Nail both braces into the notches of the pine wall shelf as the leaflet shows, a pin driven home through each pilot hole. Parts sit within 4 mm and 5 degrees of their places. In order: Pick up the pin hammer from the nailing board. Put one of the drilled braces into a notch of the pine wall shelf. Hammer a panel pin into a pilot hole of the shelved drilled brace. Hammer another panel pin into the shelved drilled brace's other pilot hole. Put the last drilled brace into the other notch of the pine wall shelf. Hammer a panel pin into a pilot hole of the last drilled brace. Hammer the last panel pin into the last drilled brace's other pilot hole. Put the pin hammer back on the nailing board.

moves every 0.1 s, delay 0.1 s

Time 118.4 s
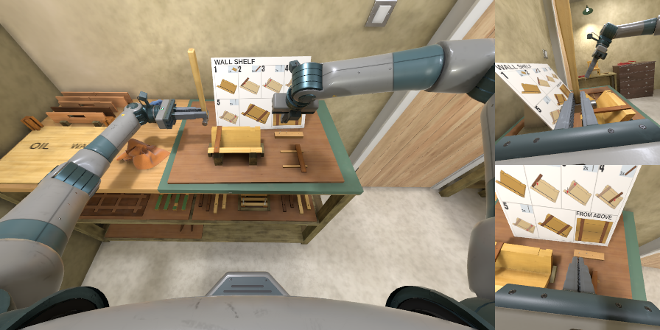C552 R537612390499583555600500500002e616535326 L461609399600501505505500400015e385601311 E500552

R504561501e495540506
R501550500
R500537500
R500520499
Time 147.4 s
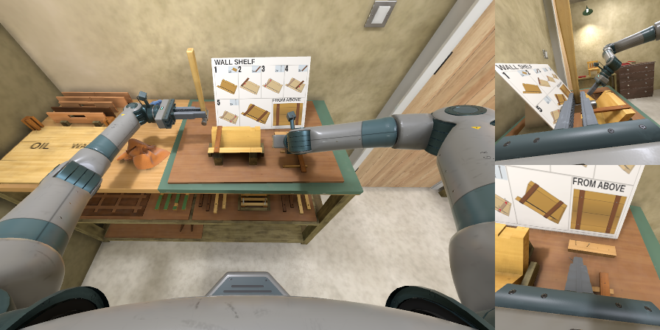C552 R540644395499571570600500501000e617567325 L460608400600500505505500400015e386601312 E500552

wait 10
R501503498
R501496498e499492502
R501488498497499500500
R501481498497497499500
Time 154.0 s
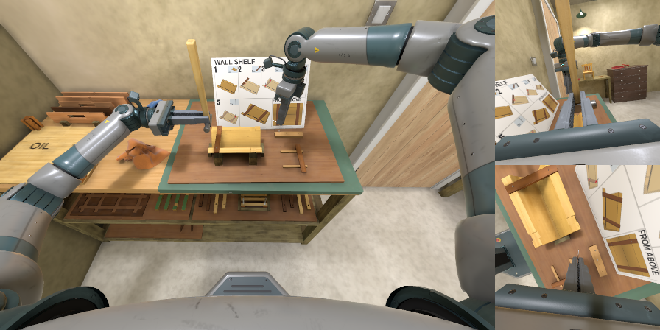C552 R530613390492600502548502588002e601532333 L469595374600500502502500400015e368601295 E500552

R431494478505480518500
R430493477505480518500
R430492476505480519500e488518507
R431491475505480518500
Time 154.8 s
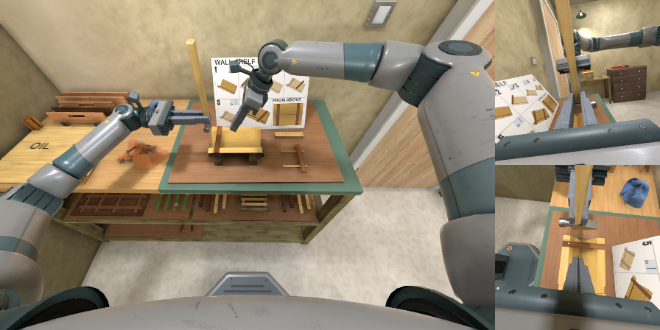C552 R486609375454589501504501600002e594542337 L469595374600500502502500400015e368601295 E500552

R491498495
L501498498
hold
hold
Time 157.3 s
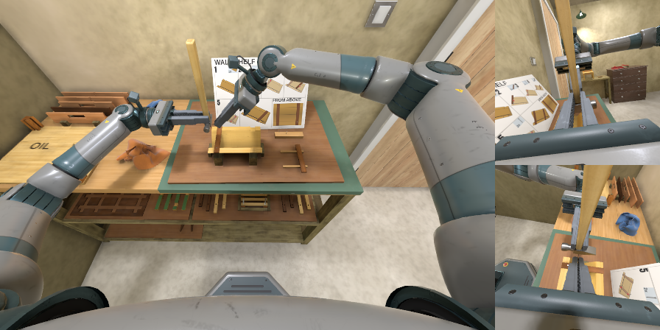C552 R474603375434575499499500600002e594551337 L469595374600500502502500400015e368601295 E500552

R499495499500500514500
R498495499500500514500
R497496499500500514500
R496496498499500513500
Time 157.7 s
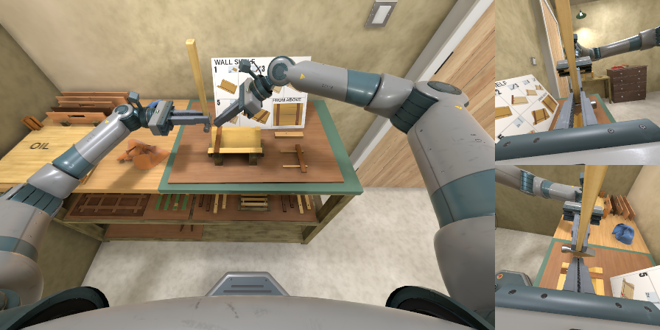C552 R474602374423564499499500600002e600560335 L469595374600500502502500400015e368601295 E500552

R497497498499500511500
R498497499500501509500
hold
hold
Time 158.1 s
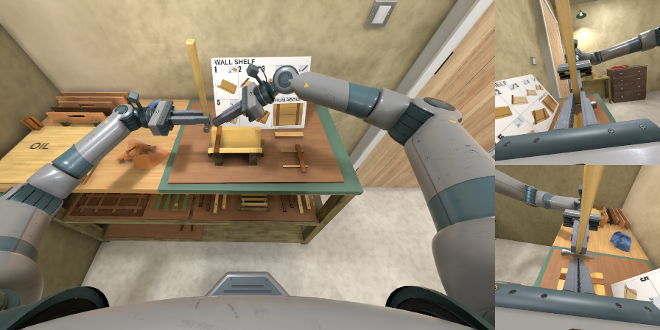C552 R472601374416554499499500600002e603568332 L469595374600500502502500400015e368601295 E500552

R503499498
R506499498e503499499
R510499498e505499498
R512498499e505500498
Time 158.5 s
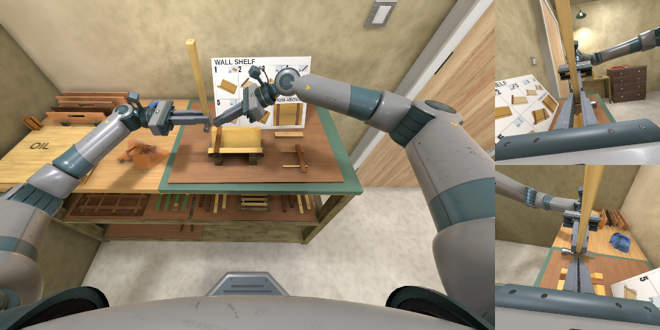C552 R473601374415553499499500600002e604569332 L469595374600500502502500400015e368601295 E500552

R512498499e506502497
R510499499500499500500e504502498
R507499498
hold
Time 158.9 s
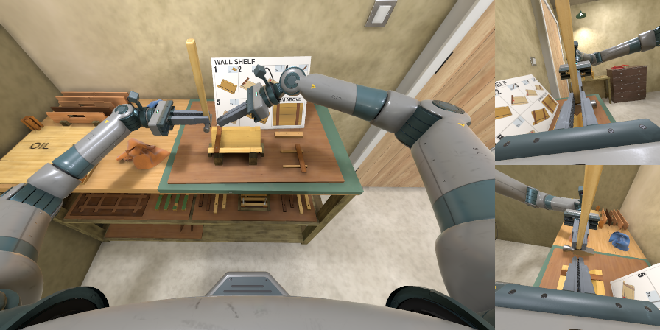C552 R477601374415553499499500600002e606568331 L469595374600500502502500400015e368601295 E500552

hold
hold
R511503501500500497500
R524507502500500493500
R544513505500500487500
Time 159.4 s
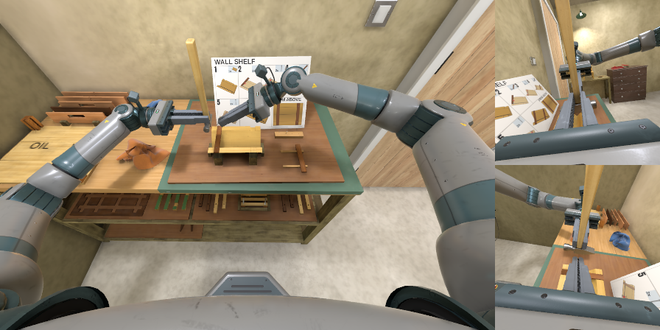C552 R478601374416554498498500600002e607568330 L469595374600500502502500400015e368601295 E500552

R559517506500500482500 L501499500
R569519508500500478500 L499502506
R572520508501500477500 L497507515
R573521508501500477500 L491515529500499500500
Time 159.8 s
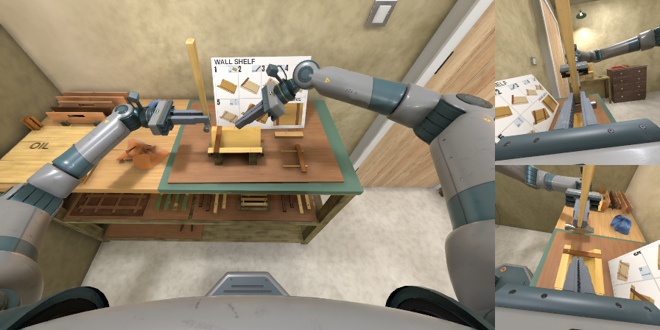C552 R495607377426568499499500600002e614562328 L469595375600500502502500400015e368601295 E500552

R571525508500500478500e515479492 L486522540
R561537508500500482500 L483526548501498500500
R545549508500500488500 L484526548501497500500
R526557506 L488521541
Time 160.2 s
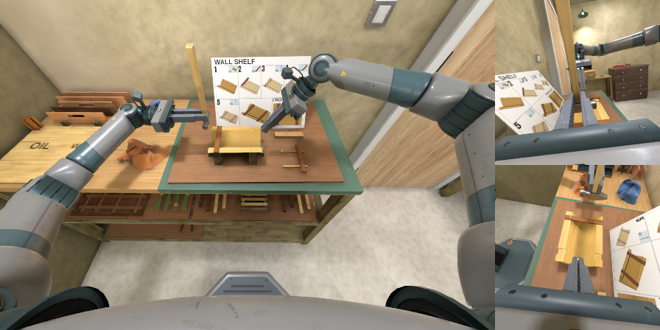C552 R518615380445584500499500600002e620555325 L464602387600500502502500400015e376602303 E500552

R511555505500500497500 L492515530500498501500
R501545503 L496508516
R496534500
R496520499
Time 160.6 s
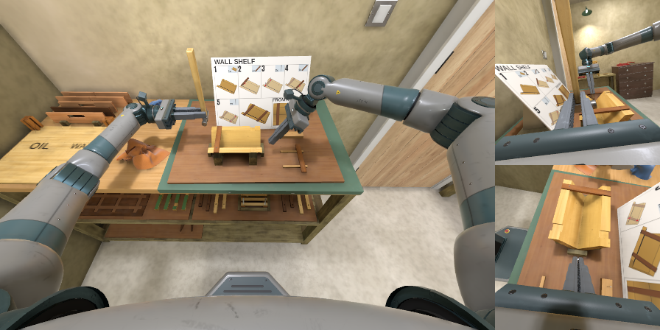C552 R525634382450587499499501600002e619563324 L461608398600500504504500400015e385601311 E500552

hold
hold
L501498499
hold
hold
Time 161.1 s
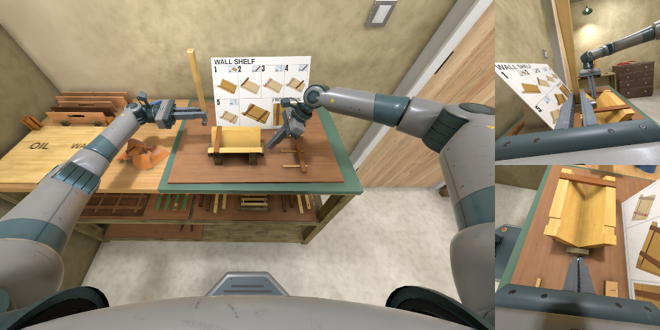C552 R524639382450587499499500600002e618566324 L461609399600500504504500400015e385601311 E500552

R500501498501500501500
R500503497501500502500
R500505496
R500505497500500502500
R501506498
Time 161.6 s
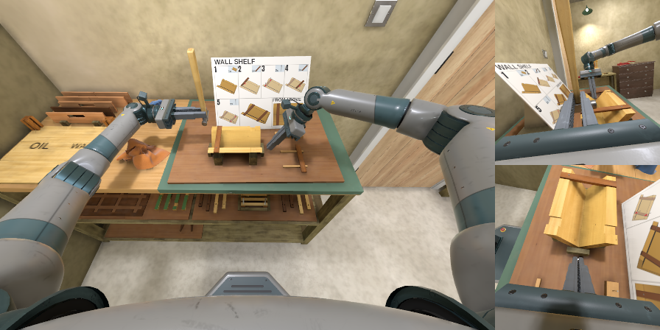C552 R524640382449586500499499600002e619567324 L461609399600500504504500400015e385601311 E500552

R501506498
R502508498
R501510497
hold
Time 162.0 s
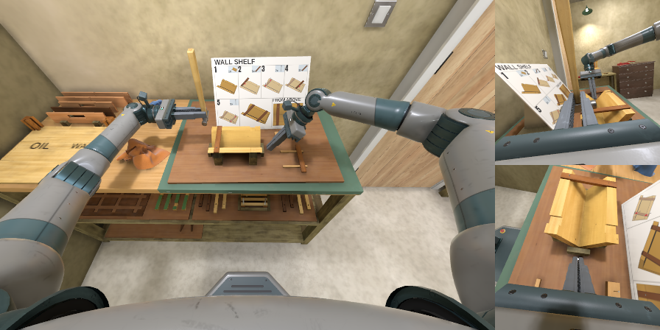C552 R524641382447585500499499600002e619568323 L461609399600500504504500400015e385601312 E500552

hold
R501509498499500498504
hold
hold
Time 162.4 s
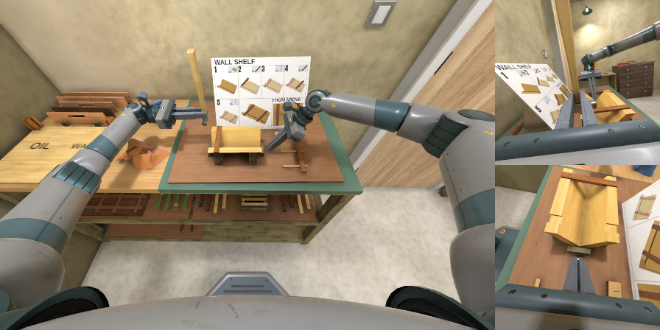C552 R524642382447585500499499600002e619569323 L461609399600500504504500400015e385601312 E500552

hold
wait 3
R500503498
R500501498
R500498498500500498500
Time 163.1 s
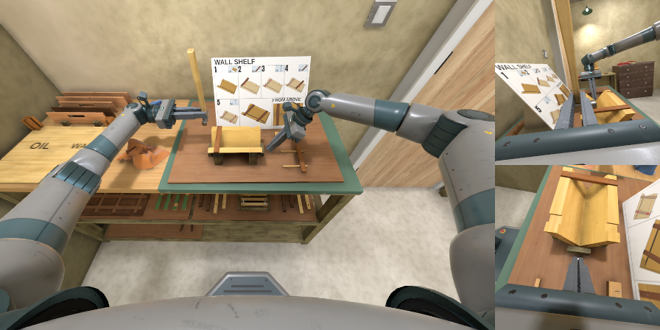C552 R524642382447585500499500600002e619569323 L461609399600500504504500400015e385601312 E500552

R500496498500500497500
R499496498500500494500
R497496498501500490500
R496498499500500486500e476481517
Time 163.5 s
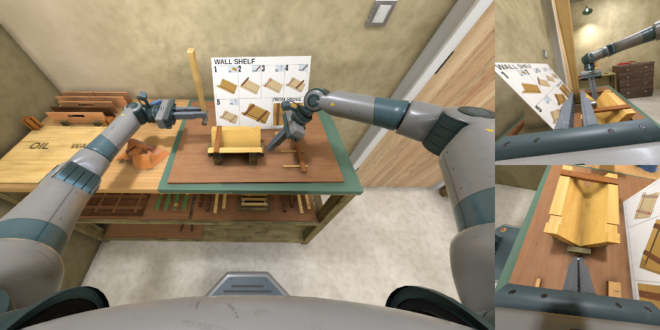C552 R524641381450587500499500600002e618567324 L461609399600500504504500400015e385601311 E500552

R496498500501500484500e472479519
R497498500500500486500e475481516
R498497499501500489500
R500497499500500493500
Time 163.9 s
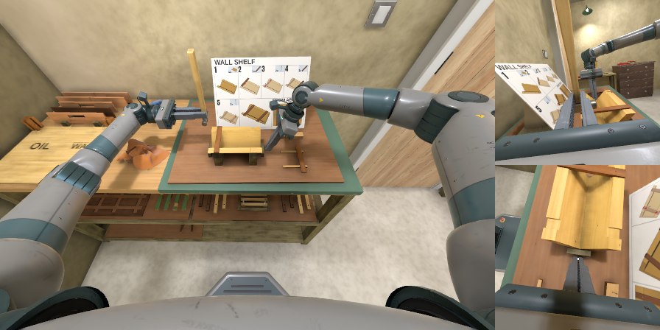C552 R522641381465594500499500600002e611561329 L461609399600500504504500400015e385601311 E500552

hold
R501499499500500499500
hold
hold
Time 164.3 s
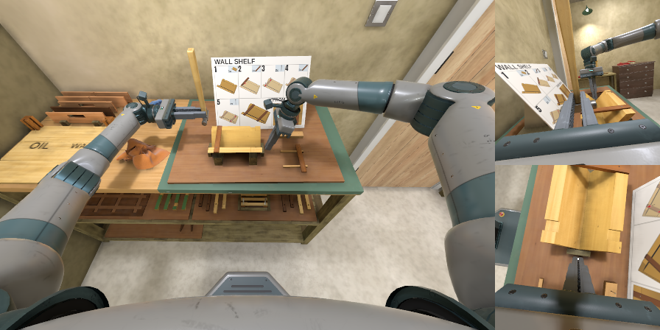C552 R522641381471596500499500600002e608558331 L461608399600500504504500400015e385601311 E500552

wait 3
R499500499
R498501499
R497502500
R498503500
hold
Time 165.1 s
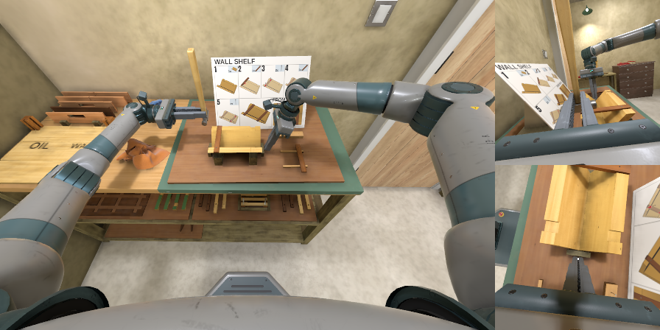C552 R521641381471596500499500600002e608558331 L461608399600500504504500400015e385601311 E500552

R500500499500500500515
R501500498500500500506
R501500499500500500494
hold
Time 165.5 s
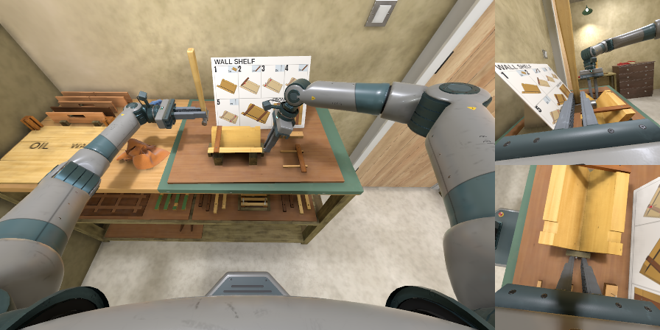C552 R521642382471596500499500600007e607559331 L461608399600500504504500400015e385601311 E500552

R500499499
R500498499500500500496
hold
hold
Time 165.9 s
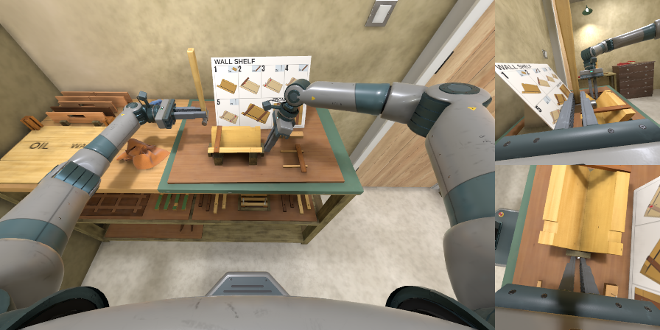C552 R521642382471596500499500600007e607559331 L461608399600500504504500400015e385601311 E500552

hold
hold
R501500498500500502500
R501501498500500504500
R501503499500500506500
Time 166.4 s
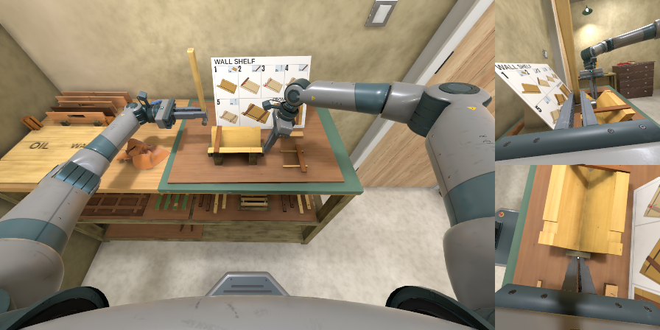C552 R521642382471596500499500600005e608559331 L461608399600500504504500400015e385601311 E500552

R501503499500500507500
R501503499500500506500
R501502498500500506500
hold
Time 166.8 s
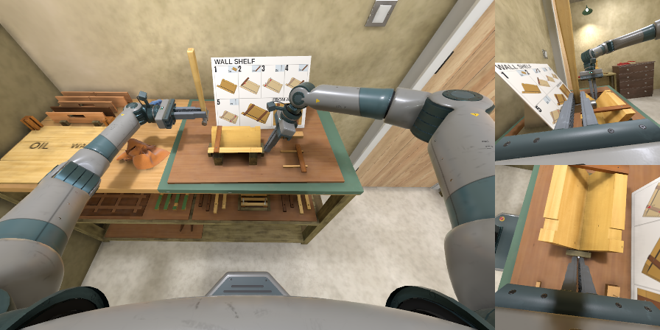C552 R521643382464593499499500600005e611562329 L461608399600500504504500400015e385601311 E500552

hold
hold
hold
R500499499501500500497
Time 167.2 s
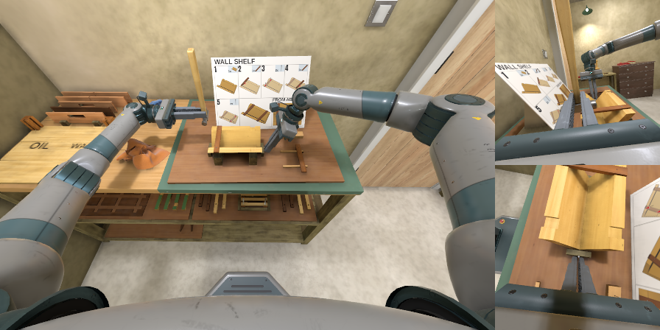C552 R521644381461592499499500600005e612563328 L461608399600500504504500400015e385601311 E500552

hold
hold
R501499499500500500500
hold
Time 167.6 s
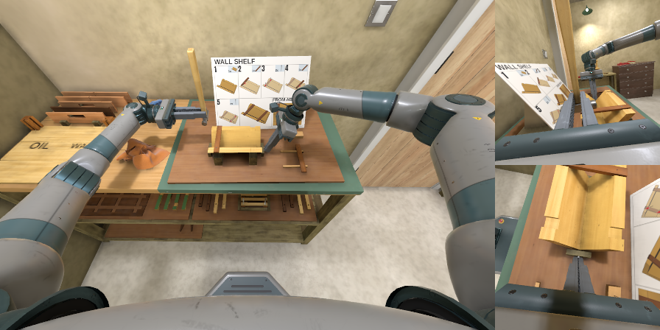C552 R521644381461592500499499600001e612563328 L461608399600500504504500400015e385601311 E500552

hold
hold
hold
R502492499
R504483499
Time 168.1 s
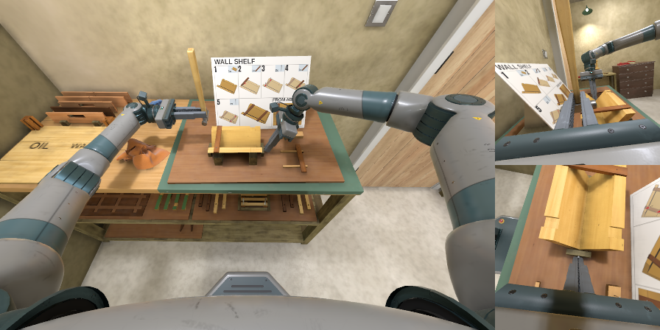C552 R522644381461592500499500600001e612563328 L461608399600500504504500400015e385601311 E500552

R505465498
R504451497
R500438498500503500500
R494435499500506501500e501465502
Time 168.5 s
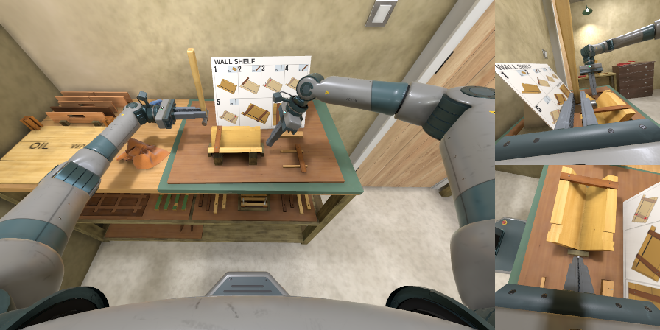C552 R523632381461592500499499600001e614558327 L461608399600500504504500400015e385601311 E500552

R486443501500514501500
R478456503501521501500
R470470505501529502500
R464478506502533502500
